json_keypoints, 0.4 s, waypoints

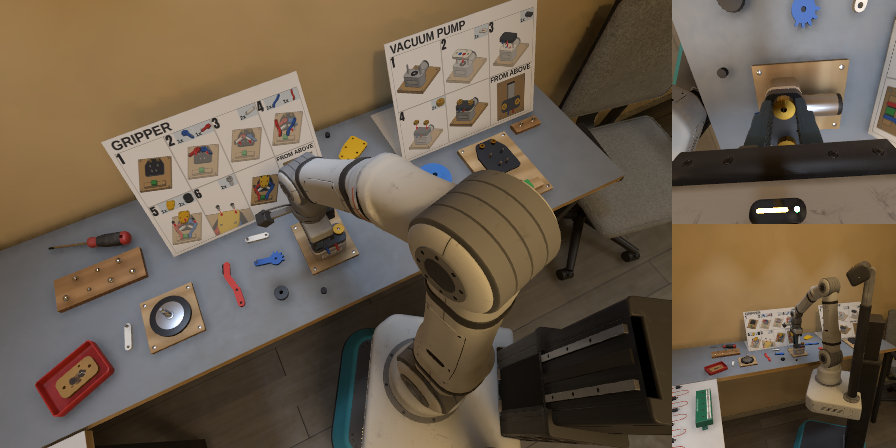R 319 -242 893, 0 0 -100, 56 -83 0, 24. Base. Camera 196 114 1651, 10 -46 -88, -99 -14 -3
{"arm": {"points": [318.7, -241.7, 1012.7, 306.8, -223.4, 892.7, 331.6, -259.8, 892.8]}, "base": [0.0, 0.0, 0.000]}

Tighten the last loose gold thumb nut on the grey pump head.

{"arm": {"points": [320.0, -241.6, 1012.5, 326.1, -223.6, 892.5, 314.0, -260.2, 892.6]}, "base": [-0.2, 0.0, 0.000]}
